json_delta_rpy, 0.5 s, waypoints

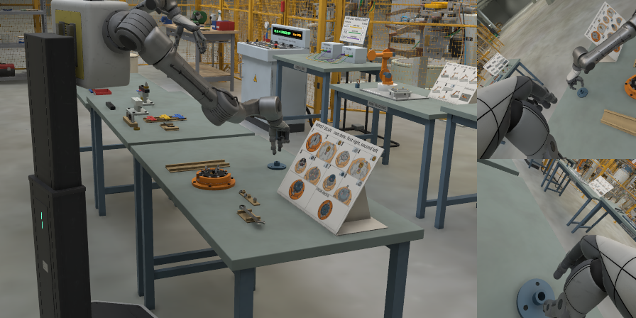R 777 -141 77, 0 1 -100, 92 39 1, 22, tips 14 24 134, 16 77 136, 7 47 80, -11 43 71. L 569 212 466, 0 0 -100, -64 77 0, 104, tips 9 10 133, 25 -112 135, 6 -113 135, -11 -113 131. Base. Camera -840 -1970 743, 59 76 -28, 79 -61 2

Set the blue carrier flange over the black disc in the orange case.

{"right": {"position": {"x": 3.2, "y": -0.2, "z": -52.1}, "rotation": {"roll": -0.5, "pitch": -0.8, "yaw": -0.4}, "thumb": {"thumb_x": 0.1, "thumb_y": -0.2, "thumb_z": 0.0}, "index": {"index_x": 0.2, "index_y": 0.2, "index_z": 0.0}, "middle": {"middle_x": -0.4, "middle_y": -0.6, "middle_z": -0.5}, "ring": {"ring_x": 0.0, "ring_y": 0.0, "ring_z": 0.1}}, "left": {"position": {"x": -0.4, "y": -0.4, "z": 0.2}}, "base": {"forward": 0.0, "left": -0.1, "turn_left": 0.0}}
